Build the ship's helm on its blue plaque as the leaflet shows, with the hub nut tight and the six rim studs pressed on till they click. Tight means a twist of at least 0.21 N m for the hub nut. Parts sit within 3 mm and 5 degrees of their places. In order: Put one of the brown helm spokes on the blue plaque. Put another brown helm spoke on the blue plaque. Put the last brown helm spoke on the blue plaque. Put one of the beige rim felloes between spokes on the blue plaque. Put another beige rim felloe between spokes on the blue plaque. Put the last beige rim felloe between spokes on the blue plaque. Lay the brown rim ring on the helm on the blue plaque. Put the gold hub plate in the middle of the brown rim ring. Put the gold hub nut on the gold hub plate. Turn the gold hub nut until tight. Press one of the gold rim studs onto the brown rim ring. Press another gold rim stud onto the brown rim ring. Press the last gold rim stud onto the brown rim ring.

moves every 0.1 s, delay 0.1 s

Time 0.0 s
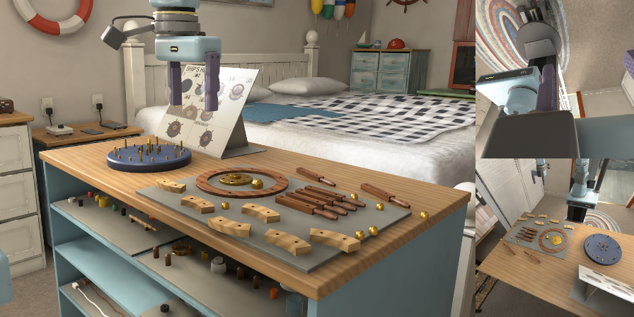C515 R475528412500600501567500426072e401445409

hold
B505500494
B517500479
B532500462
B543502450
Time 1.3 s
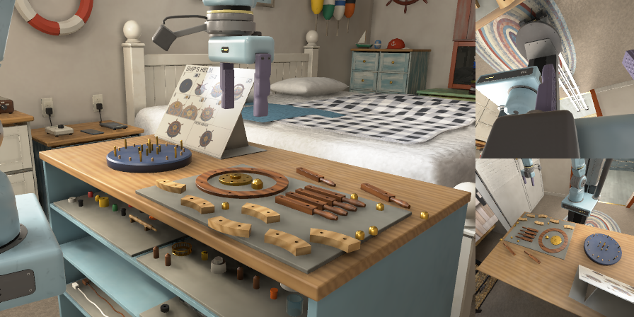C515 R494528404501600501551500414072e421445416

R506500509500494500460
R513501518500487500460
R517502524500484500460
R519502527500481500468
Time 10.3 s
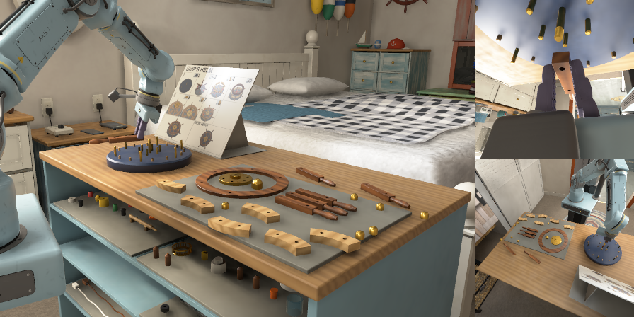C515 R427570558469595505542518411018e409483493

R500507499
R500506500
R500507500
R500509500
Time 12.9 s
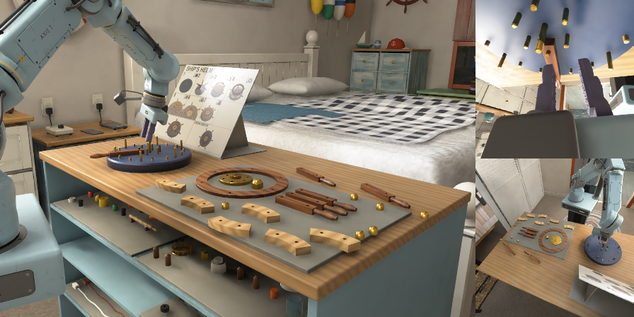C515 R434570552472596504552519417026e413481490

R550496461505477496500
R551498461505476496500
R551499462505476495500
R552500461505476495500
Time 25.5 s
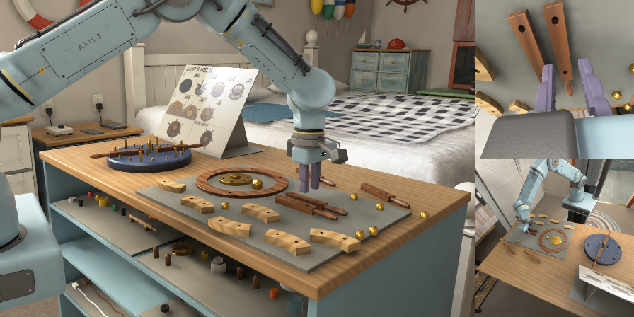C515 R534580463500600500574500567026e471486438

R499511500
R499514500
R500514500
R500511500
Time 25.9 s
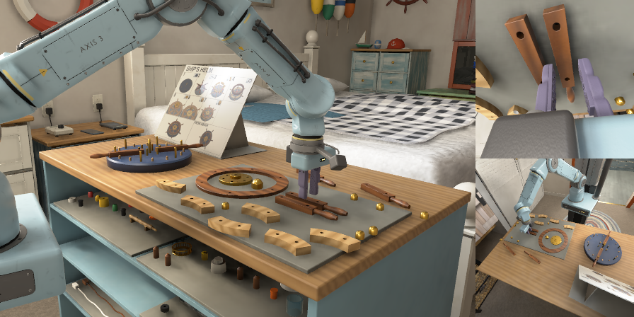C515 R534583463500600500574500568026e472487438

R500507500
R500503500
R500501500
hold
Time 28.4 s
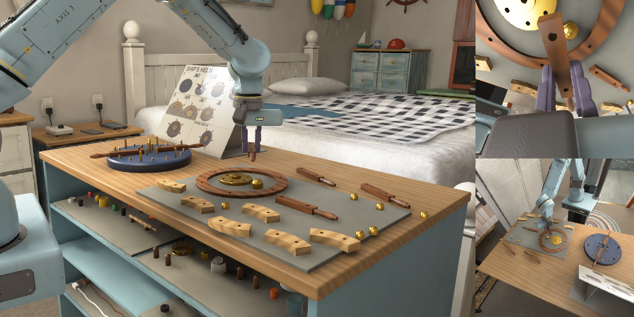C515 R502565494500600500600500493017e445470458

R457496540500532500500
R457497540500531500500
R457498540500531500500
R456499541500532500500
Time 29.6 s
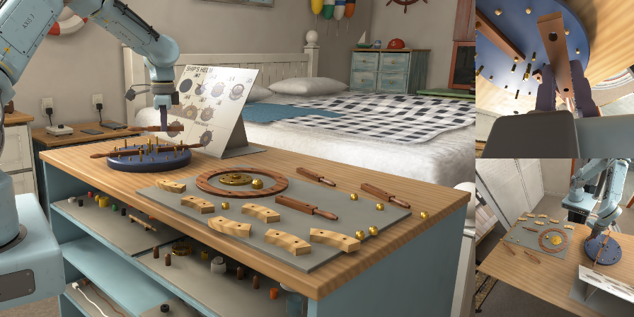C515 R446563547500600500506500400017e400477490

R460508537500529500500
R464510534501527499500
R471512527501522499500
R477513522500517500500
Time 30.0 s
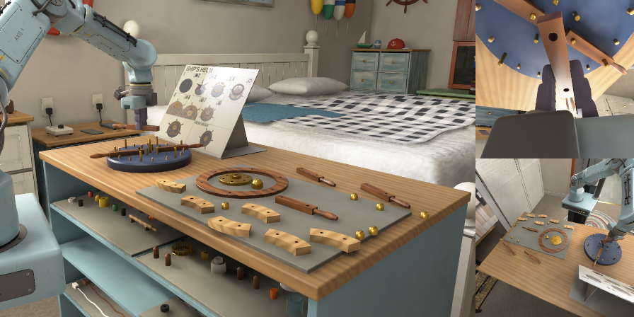C515 R429566564500600500462500407017e388488499

R485513514500511501500
R492511508501506500500
R497508503501503500500
hold
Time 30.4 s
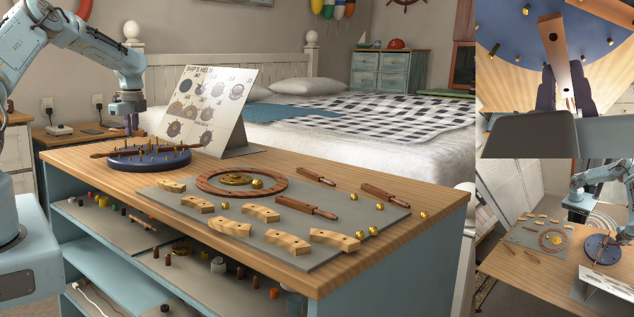C515 R421572571500600500446500416017e384496503

R500501500
hold
hold
R500503500499500499500
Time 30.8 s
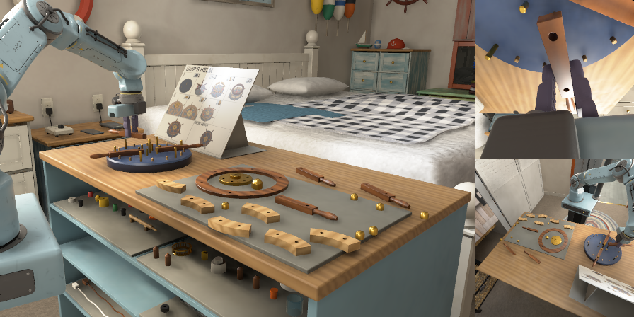C515 R421573571500600500445500417017e384497503

R499506499
R499506500
R500505500
R500507500
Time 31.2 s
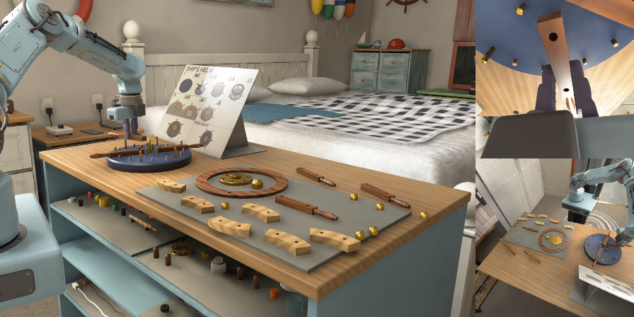C515 R421575571501600499445500417017e384498504

R500508500
R500509500
R500510500
R500510500
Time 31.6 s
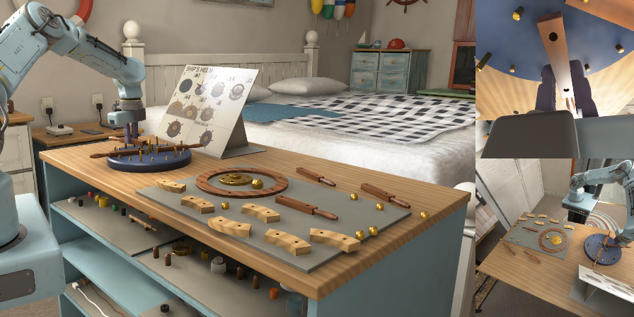C515 R421578571501600499445500417017e384499505

R500510500e496508503
R500509500e496507502
R500506500e499503501
hold
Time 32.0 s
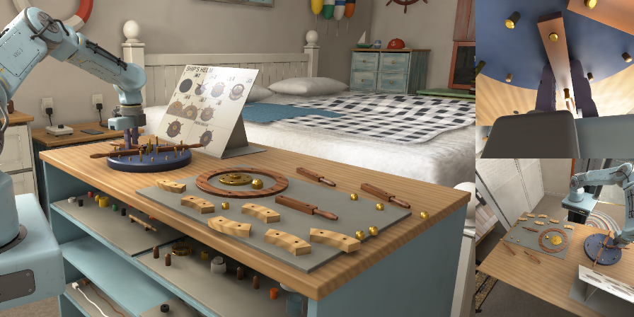C515 R421582571501600499445500417017e383502506

hold
hold
R500500500500500499515
R500500500500500499509
hold
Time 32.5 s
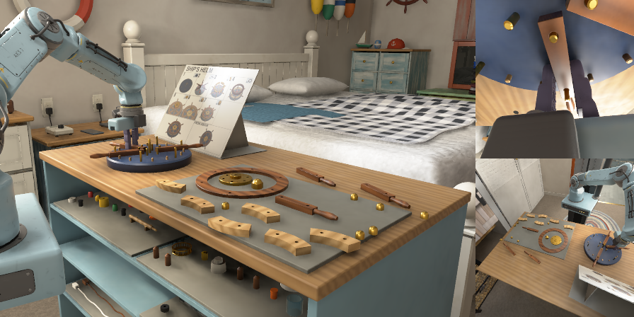C515 R421583571501600500445500417021e383502506

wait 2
R501499501
R501495502
R501488501
R502482498
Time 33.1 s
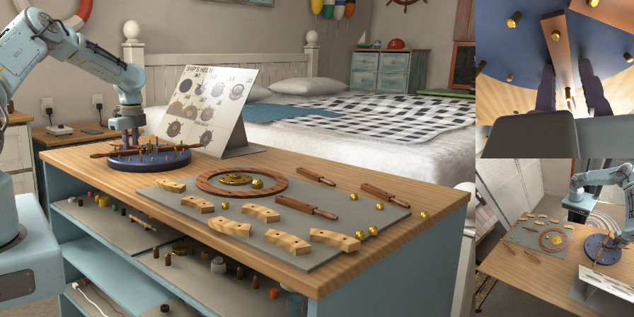C515 R421582572501600499445500417026e383502506

R506480493
R515482486
R525485477500502500500
R534487468
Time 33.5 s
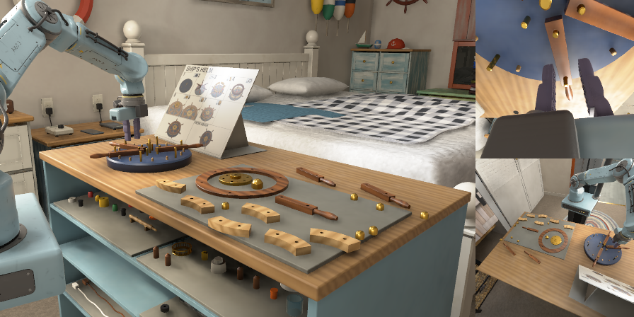C515 R424574569501600500445500417026e384496503

R540488461500502501500
R545491457499503501500
R546494456499503500500
R545497456500503500500
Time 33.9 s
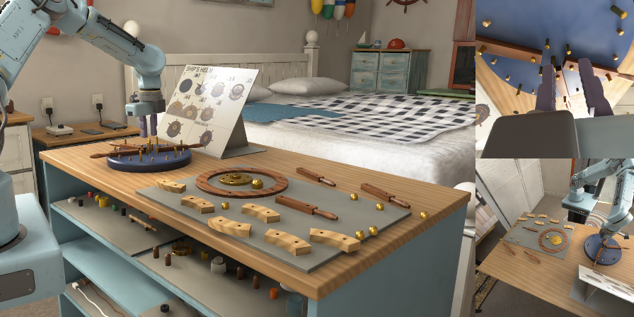C515 R441569552500600500442500419026e391485497

R546498455500503500500
R546500456500503500500e525491490
R545500456500503500500
R546500455499503500500
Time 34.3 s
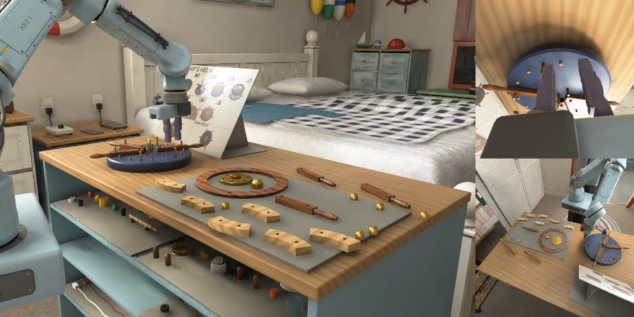C515 R461568532500600500438500421026e402479491

R546500456499503500500
R546500456500503500500
R545499456500503500500
R546500455500503500500
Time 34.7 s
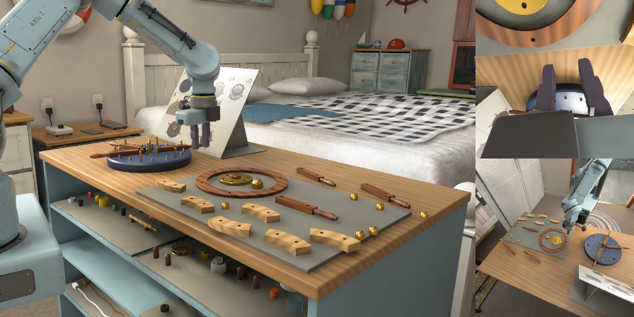C515 R480568513500600500435500424026e416476485

R545501456500503500500
R546501456500503500500
R546502456500503500500
R545505456500503500500e536512486
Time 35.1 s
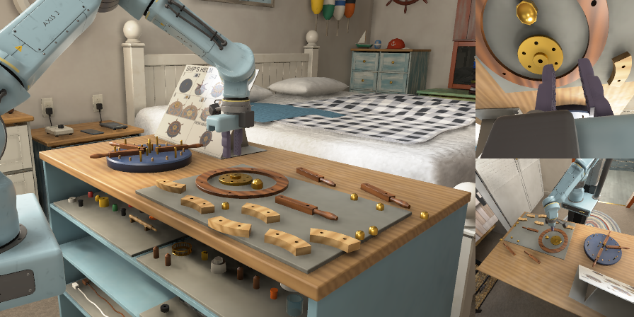C515 R501568493500600500431500427026e432477478

R544507457500503500500
R542509459500503500500
R539511462500503500500
R532513469
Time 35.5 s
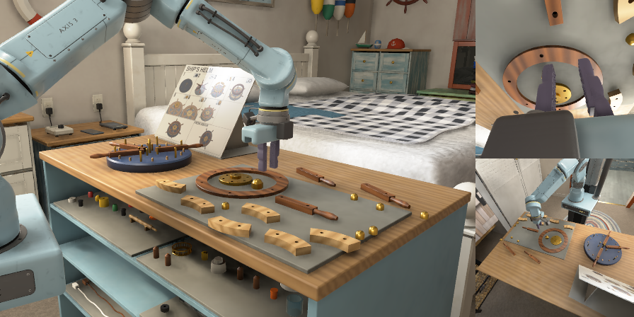C515 R518571476500600500429500430026e448482470

R525515476500501500500
R517514484500501500500
R509512492
R503508496
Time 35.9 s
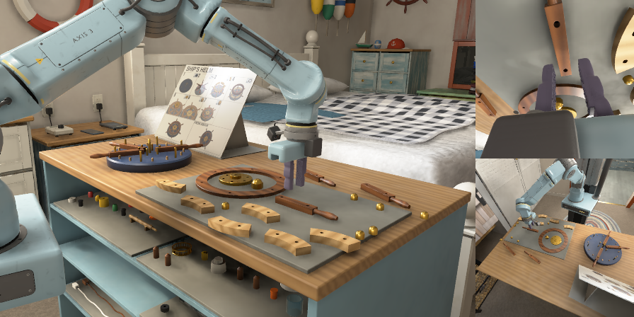C515 R531577462499600500427499432026e459489465

hold
R500501500
hold
R500500500
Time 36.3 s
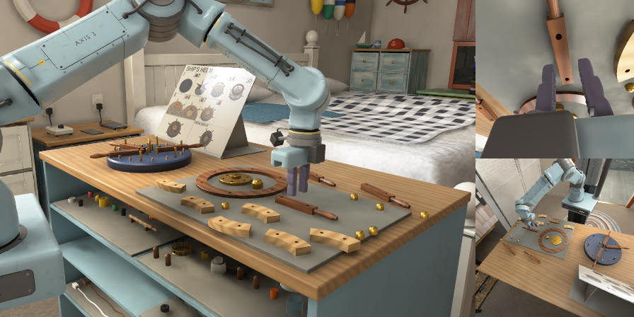C515 R532579461500600500427500432026e460491464

R500502500
R500508500
R501514501
R501516500
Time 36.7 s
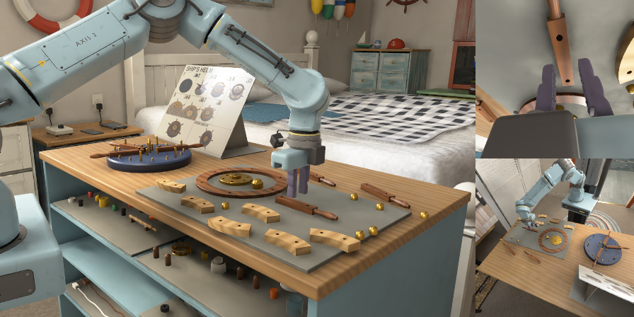C515 R532581461500600500427500432026e461492465

R500514500
R499510500
R500506500
hold
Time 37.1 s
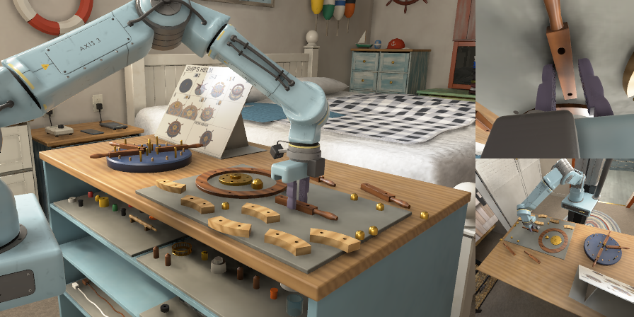C515 R532587461500600500427500432026e463495465

hold
hold
R499500501500500500474
hold
R500500500
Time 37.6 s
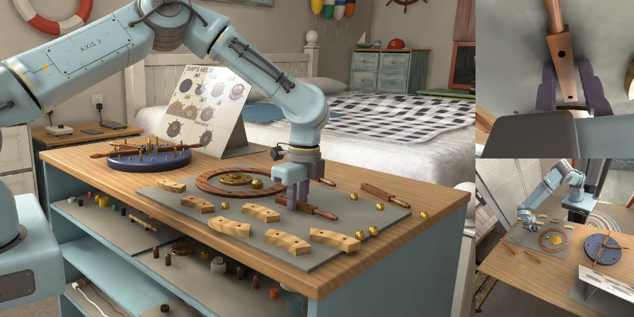C515 R532588461500600500427500432025e463495465

hold
hold
hold
R500496500
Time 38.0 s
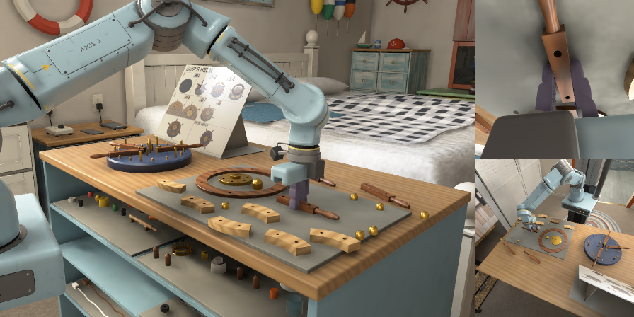C515 R532588461500600500427500432017e463495465

R499488501
R496482505500498499500
R491479511500494500500
R483478520500488500500
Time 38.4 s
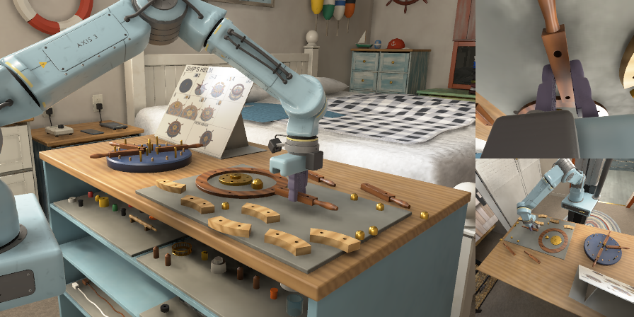C515 R531582463500600500428500430017e461492465

R474478530500482500500
R467480538500478500500
R464484542500476500500e469481513
R462487545500475501500
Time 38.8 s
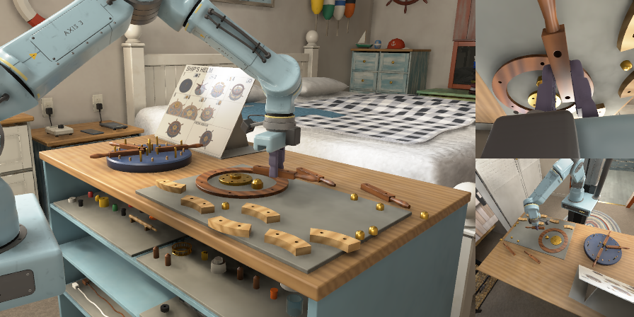C515 R519573477501600500451501413017e451483468

R460489545500474501500
R461491544500474500500
R461492546500474500500
R460494547500473501500
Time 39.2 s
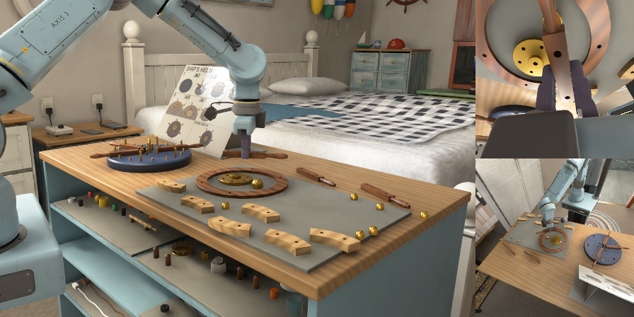C515 R502568497500600500488500401017e438476473

R460496546500473501500
R460497546500473500500
R461498546500474500500
R461499546500474500500
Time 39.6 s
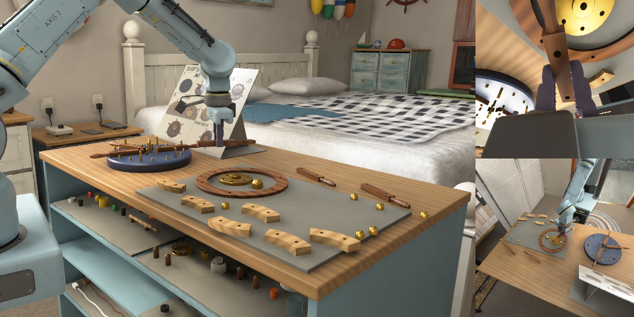C515 R485567518500600500529500404017e429474478

R460501546500473500500e481507516
R459501546500473500500
R460500546501474500500
R461500546501474500500
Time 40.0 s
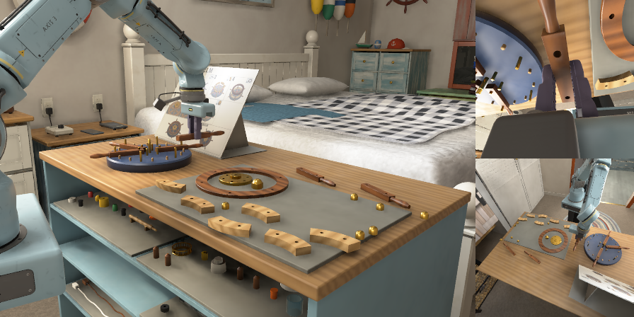C515 R467567538500600500565500424017e421477484

R459500547500473501500
R460501546500474501500
R460502546500473500500
R462505543500475500500
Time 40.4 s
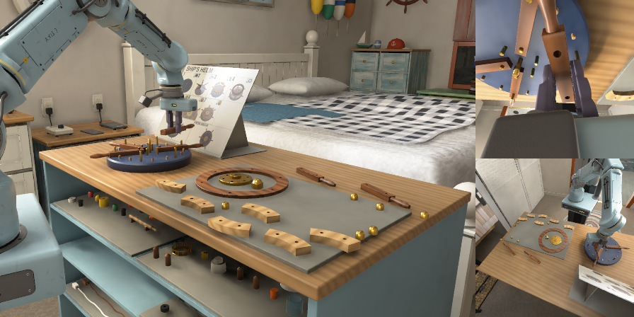C515 R450567559500600500590500456017e416483491

R467506537501478500500
R474508531501482500500
R479510524500486500500
R485511517500490500500
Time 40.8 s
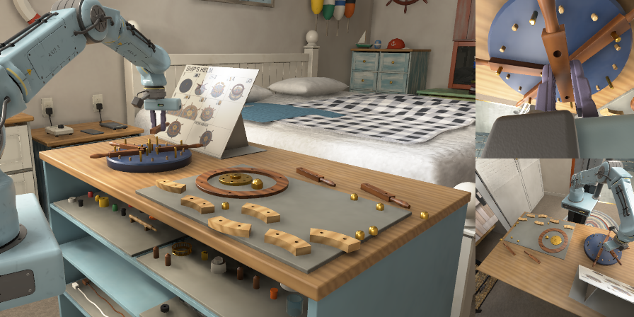C515 R437570574500600500599500486017e411495500

R491509510500494500500
R496507505
hold
hold
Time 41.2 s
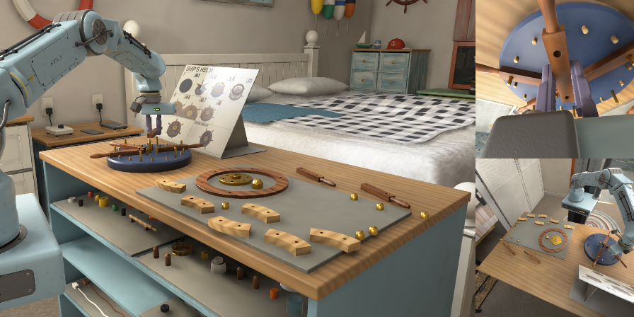C515 R433573578500600500600500494017e410502503

hold
R501502498501500501500
R501505497502499501500
R501505498
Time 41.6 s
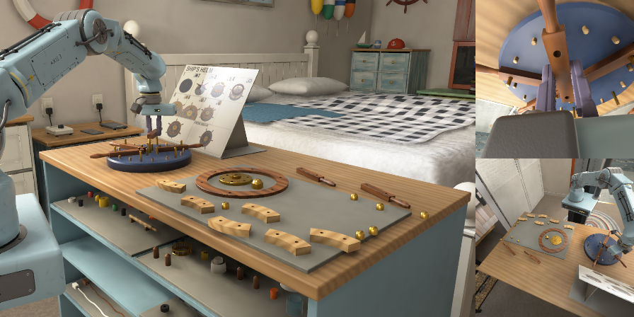C515 R433574578500600500600500494017e411501503

R500505500
R500507500
R500508500
R500509500
